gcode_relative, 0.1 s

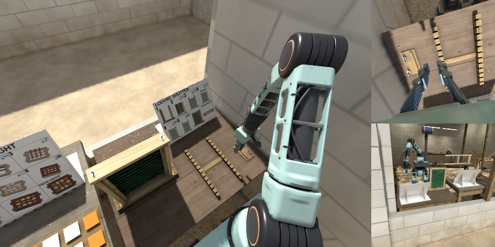R 317 -304 157, -2 1 -100, -1 100 1, 24. Base. Camera 112 182 948, 50 -34 -79, -54 -84 1

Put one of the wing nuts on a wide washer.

G91 G1 X-3.5 Y-21.0 Z-11.3
